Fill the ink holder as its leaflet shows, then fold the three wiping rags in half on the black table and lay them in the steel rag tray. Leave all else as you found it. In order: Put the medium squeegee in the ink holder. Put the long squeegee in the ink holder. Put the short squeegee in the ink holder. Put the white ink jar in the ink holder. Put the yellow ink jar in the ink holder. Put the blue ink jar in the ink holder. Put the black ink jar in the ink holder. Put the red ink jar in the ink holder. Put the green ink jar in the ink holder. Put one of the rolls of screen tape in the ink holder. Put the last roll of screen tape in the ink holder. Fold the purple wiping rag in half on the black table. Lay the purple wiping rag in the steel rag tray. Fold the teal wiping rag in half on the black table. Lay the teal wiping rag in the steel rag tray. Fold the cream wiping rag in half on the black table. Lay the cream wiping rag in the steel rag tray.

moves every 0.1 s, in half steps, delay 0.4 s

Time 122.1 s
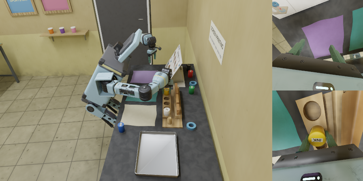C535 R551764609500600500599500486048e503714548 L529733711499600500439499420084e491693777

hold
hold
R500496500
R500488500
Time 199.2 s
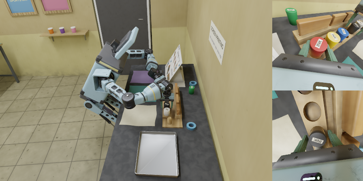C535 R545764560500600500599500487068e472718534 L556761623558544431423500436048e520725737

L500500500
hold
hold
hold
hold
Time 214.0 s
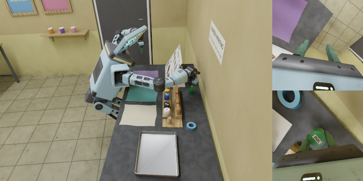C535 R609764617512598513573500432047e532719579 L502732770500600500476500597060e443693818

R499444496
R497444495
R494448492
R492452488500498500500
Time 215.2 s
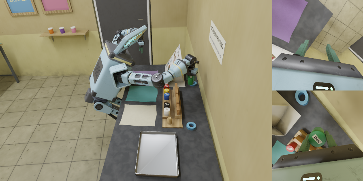C535 R602735609511598513578499438047e529707573 L502733770500600500476500597060e443693818

R429500456498480501500
R429498459498480501500e441498449
R429498459501478502500
R430498458501478502500
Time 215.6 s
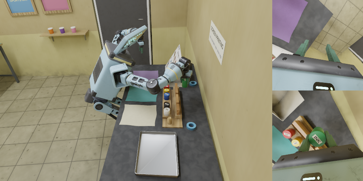C535 R587735600510598515587499450047e518710559 L502733770500600500476500597060e443693818

R431500455501478502500
R431502455500480500500
R434506460500482500500
R441508467501484502500
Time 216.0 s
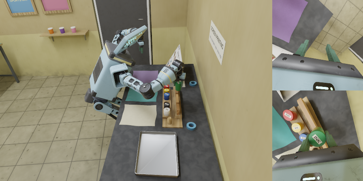C535 R571734591507598516593499464047e505711548 L502733770500600500476500597060e443693818

R456514474501488502500
R469520483500490500500
R480528492
R489534498
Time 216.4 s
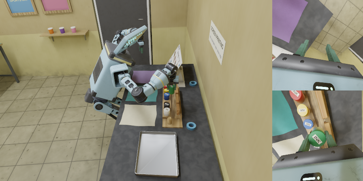C535 R556735581505598517598499479047e490711540 L502732770500600500476500597060e443693818

R496534501
R497534502
R498532501
R499528498
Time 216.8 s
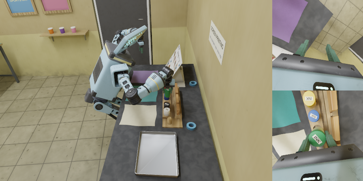C535 R548740577503598518599499486047e481711536 L502732770500600500476500597060e443693818

R499526498
R499524498
R500520500
R500516500
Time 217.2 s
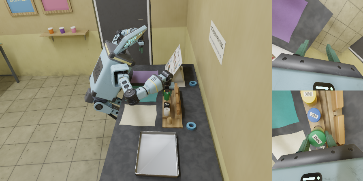C535 R547747578503598518599499486047e478711535 L502732770500600500476500597060e443693818

R500510500
R500504500
R500502500
hold
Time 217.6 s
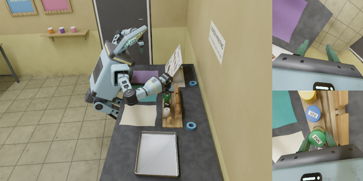C535 R547753577503598518599500486047e477711535 L502732770500600500476500597060e443693818

hold
hold
R500500500
R500506500
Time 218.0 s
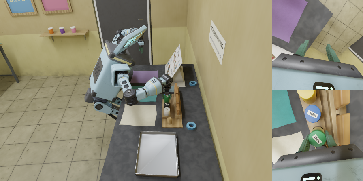C535 R547755577503598518599499486047e476711535 L502732770500600501476500597060e443693818

R500510500
R500510500
R499510498
R499508498
R498506501
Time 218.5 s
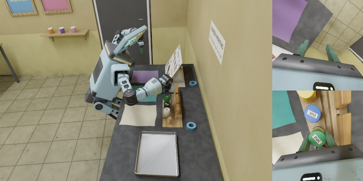C535 R547756577503598518599500486047e476711535 L502732770500600500476500597060e443693818

R498504501
R500506500
R500508500
R500508500
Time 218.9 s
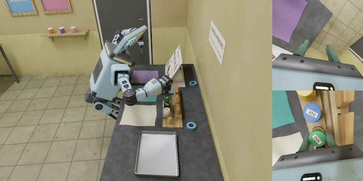C535 R547758577503598518599500486047e476711535 L502732770500600500476500597060e443693818

R500508500
R499508498
R499508498
R500508500
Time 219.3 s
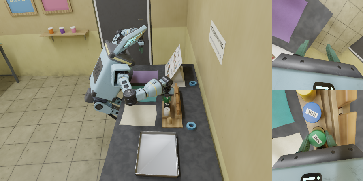C535 R547760577503598518599499486047e476711535 L502732770500600500476500597060e443693818

R501508502
R501506502
R500506500
R500506500
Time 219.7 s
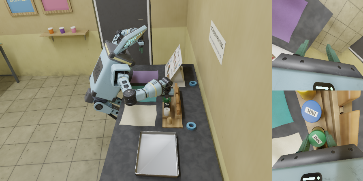C535 R547762577503598518599499486047e475711535 L502732770500600500476500597060e443693818

R500504500
R500504500
R500508500
R500500500
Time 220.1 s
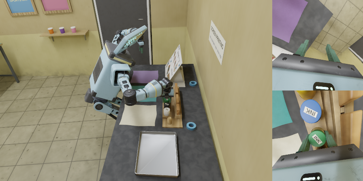C535 R547763577503598518599500486047e475711535 L502732770500600500476500597060e443693818

hold
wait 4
R500500500500500500519
hold
hold
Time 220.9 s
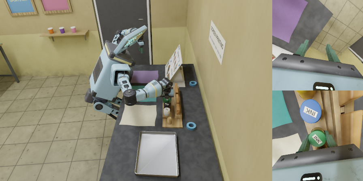C535 R547763577503598518599499486047e475711535 L502732770500600500476500597060e443693818

hold
hold
hold
R500496500
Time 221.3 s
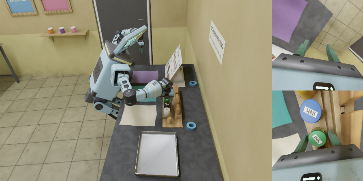C535 R547763577503598518599499486066e475711535 L502732770500600500476500597060e443693818

R500490500
R498480501
R498470501
R500460500
R500454500
R500448500
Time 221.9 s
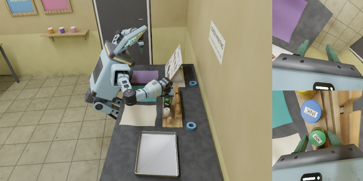C535 R547762577503598518599499486066e475711535 L502732770500600500476500597060e443693818

R501446502
R508450504500502500500
R517456510503504501505
R530464519506510498500
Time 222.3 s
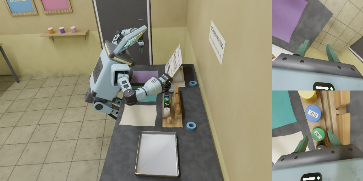C535 R547752577503598518599499486066e476711535 L502732770500600501476500597060e443693818

R542474527508514497500
R556484532511518495500
R566492540513522494503
R572496545514526493500
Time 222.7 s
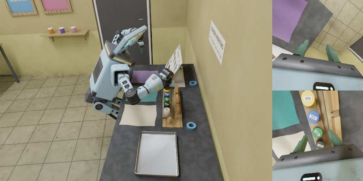C535 R549742579504598519599499484071e480711536 L502732770500600501476500597060e443693818

R575496546514526493503
R576494547514524493500e551502525
R577494549514524493503e548500528
R576494547514526493500
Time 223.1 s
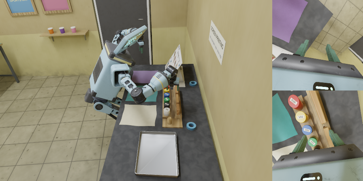C535 R562738587511596526595498469074e490712540 L502732770500600501476500597060e443693818

R576496547514526493503
R573498547513524494500
R569502547510520493500
R560510546508514494500
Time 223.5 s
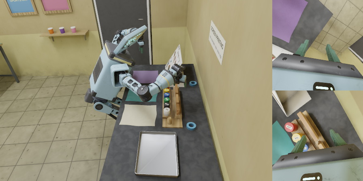C535 R579737597521592534587498451080e502713545 L502732770500600501476499597060e443693818

R554518543507510495500
R545524542505508497500e530506530
R537528543e531504532
R532528543e530506533
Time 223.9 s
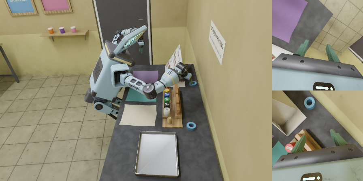C535 R595737608531588537578500437083e512715553 L502732770500600501476499597060e443693818

R532530543
R534532542
R534532542
R531532542
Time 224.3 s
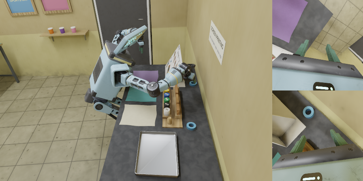C535 R605743617534586538575500434083e520717561 L502732770500600501476500597060e443693818

R529532538
R522532536
R516532530
R512530528
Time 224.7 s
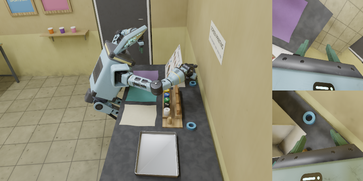C535 R612750627534586539575500434083e526719569 L502732770500600501476499597060e443693818

R510526525
R507520522
R507518514
R504514509
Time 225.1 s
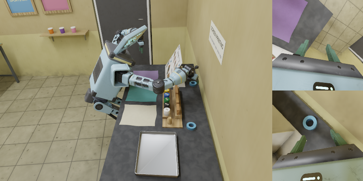C535 R617757634534586538575500434083e531722577 L502732770500600501476500597060e443693818

R502508506
R499504503
hold
hold
